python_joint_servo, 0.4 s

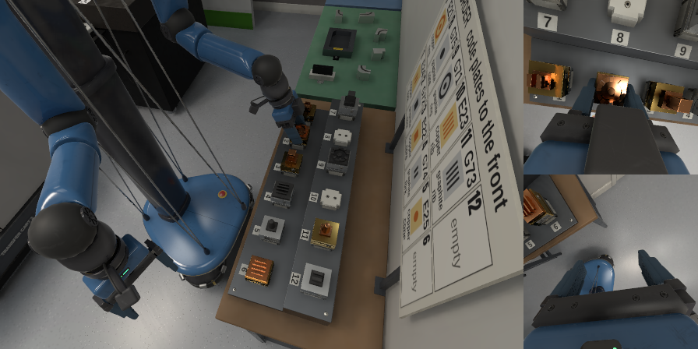R joints 41 -10 119 5 -98 155, 343 -416 131, 20 -5 -98, -25 -97 0, 94. L joints -17 -5 96 -9 -70 23, 482 125 49, 40 3 -91, 7 -100 0, 53. Torso joints 831. Base. Camera 622 -439 685, -25 50 -83, 93 36 -7
right.servo_j([0.715, -0.169, 2.072, 0.092, -1.714, 2.701])
right.gripper.move(0.094)
left.servo_j([-0.303, -0.082, 1.684, -0.159, -1.216, 0.398])
left.gripper.move(0.053)
torso.move(0.831)
base.move(0.000, 0.000, 0.000)

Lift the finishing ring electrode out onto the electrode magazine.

right.servo_j([0.715, -0.168, 2.069, 0.092, -1.713, 2.701])
left.servo_j([-0.272, 0.000, 1.793, -0.141, -1.396, 0.338])
left.gripper.move(0.043)
